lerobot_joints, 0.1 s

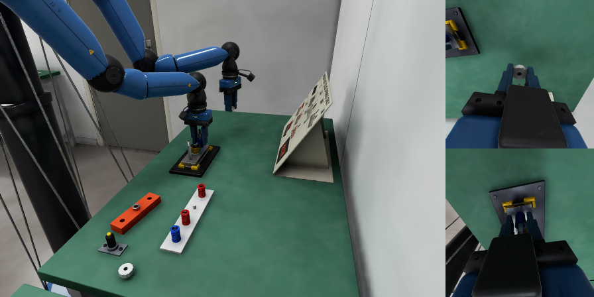R joints -51 25 55 0 -81 -26, 391 173 57, 0 0 -100, 98 -22 0, 30. L joints 17 14 86 0 -100 133, 503 348 131, 0 0 -100, 50 87 0, 29. Torso joints 815. Base. Camera 556 -762 512, -7 88 -46, 100 7 -3
{"right_j1.pos": -51.4, "right_j2.pos": 25.4, "right_j3.pos": 55.4, "right_j4.pos": 0.0, "right_j5.pos": -80.5, "right_j6.pos": -26.1, "right_grip.pos": 32, "left_j1.pos": 17.3, "left_j2.pos": 14.0, "left_j3.pos": 85.9, "left_j4.pos": -0.1, "left_j5.pos": -99.9, "left_j6.pos": 133.0, "left_grip.pos": 31, "t1.pos": 815.2, "forward.pos": 0.0, "left.pos": 0.0, "turn_left.pos": 0.0}

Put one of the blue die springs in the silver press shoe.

{"right_j1.pos": -51.4, "right_j2.pos": 25.5, "right_j3.pos": 55.4, "right_j4.pos": 0.1, "right_j5.pos": -80.7, "right_j6.pos": -26.1, "right_grip.pos": 42, "left_j1.pos": 17.3, "left_j2.pos": 14.1, "left_j3.pos": 85.8, "left_j4.pos": -0.1, "left_j5.pos": -99.9, "left_j6.pos": 133.0, "left_grip.pos": 0, "t1.pos": 815.2, "forward.pos": -0.1, "left.pos": -0.1, "turn_left.pos": 0.0}
